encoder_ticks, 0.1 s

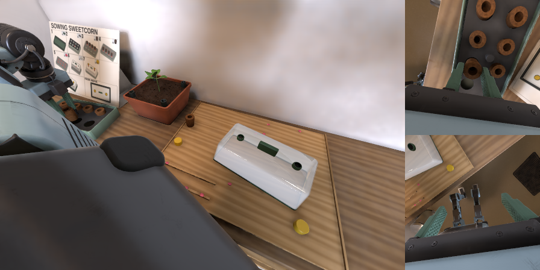R joints 137 32 -59 120 -56 115 -81, 339 -137 271, 0 0 -100, 0 -100 0, 110. L joints -49 50 97 109 -99 107 -82, 140 686 91, -7 12 -99, 86 51 0, 35. Torso joints 330. Base. Head 46 48. Camera 194 57 409, 47 48 -74, 72 -70 0
3609,2416,1379,3416,1405,3358,1130,110,1495,2619,3153,3292,919,3260,1110,35,330,0,0,2048,2568,2590

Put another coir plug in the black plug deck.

3609,2416,1379,3416,1405,3358,1129,110,1496,2618,3149,3294,917,3256,1110,30,330,0,0,2048,2568,2590
